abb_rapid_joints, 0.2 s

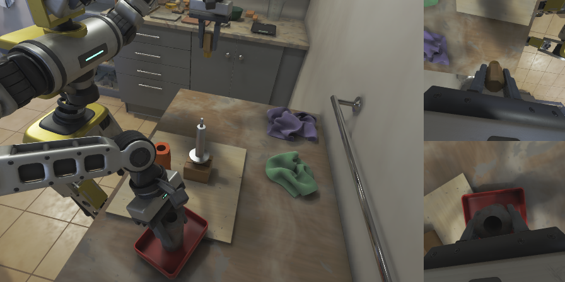R joints 112 63 -118 113 -104 68 63, 476 -301 74, 37 -6 -93, -18 -98 0, 50. L joints 149 35 -124 99 -44 91 140, 386 170 298, 0 0 -100, -100 -2 0, 31. Torso joints 380. Base. Camera 594 -552 572, -17 73 -66, 95 29 8
T_ROB_R: MoveAbsJ [111.9,63.4,-117.8,113.2,-104.0,67.7,63.1], vmax, fine, tool0;
T_ROB_R: g_MoveTo 49.9;
T_ROB_L: MoveAbsJ [149.4,35.1,-123.6,98.7,-44.3,91.4,140.5], vmax, fine, tool0;
T_ROB_L: g_MoveTo 30.9;
Set_torso [380.1];
Set_base [0.0,0.0,0.0];

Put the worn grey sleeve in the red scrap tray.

T_ROB_R: MoveAbsJ [112.0,63.5,-117.8,113.5,-104.1,67.8,63.3], vmax, fine, tool0;
T_ROB_R: g_MoveTo 84.9;
T_ROB_L: g_MoveTo 21.9;
Set_base [-0.2,0.0,0.0];
